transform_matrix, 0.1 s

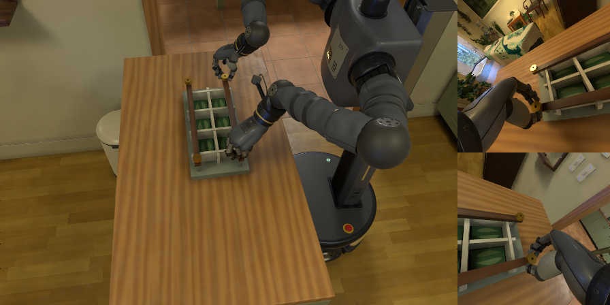R 460 -64 90, 0 -1 -100, 81 -59 0, 18, tips 15 29 124, 24 62 126, 7 63 125, -11 42 56, -22 42 51. L 436 268 91, 0 -1 -100, -93 -37 1, 18, tips 15 -28 124, 24 -62 125, 6 -62 125, -10 -43 56, -22 -41 51. Base. Camera 512 916 930, -4 -61 -79, -100 7 0
right matrix: 0.588 0.809 0.001 0.460 0.809 -0.588 -0.007 -0.064 -0.005 0.005 -1.000 0.090; gripper: 0.018; thumb: 0.015 0.029 0.124; index: 0.024 0.062 0.126; middle: 0.007 0.063 0.125; ring: -0.011 0.042 0.056; little: -0.022 0.042 0.051
left matrix: 0.369 -0.929 -0.003 0.436 -0.929 -0.369 -0.009 0.268 0.007 0.007 -1.000 0.091; gripper: 0.018; thumb: 0.015 -0.028 0.124; index: 0.024 -0.062 0.125; middle: 0.006 -0.062 0.125; ring: -0.010 -0.043 0.056; little: -0.022 -0.041 0.051
base: 0.000 0.000 0.000

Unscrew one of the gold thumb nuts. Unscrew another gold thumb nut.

right matrix: 0.150 0.989 -0.006 0.459 0.989 -0.150 0.001 -0.064 0.001 -0.006 -1.000 0.090; gripper: 0.004; thumb: 0.013 0.039 0.121; index: 0.023 0.054 0.123; middle: 0.006 0.056 0.123; little: -0.021 0.041 0.051
left matrix: 0.754 -0.656 0.001 0.437 -0.656 -0.754 -0.001 0.268 0.001 0.000 -1.000 0.091; gripper: 0.004; thumb: 0.017 -0.042 0.121; index: 0.023 -0.057 0.124; middle: 0.006 -0.057 0.123; ring: -0.011 -0.043 0.056; little: -0.021 -0.041 0.052
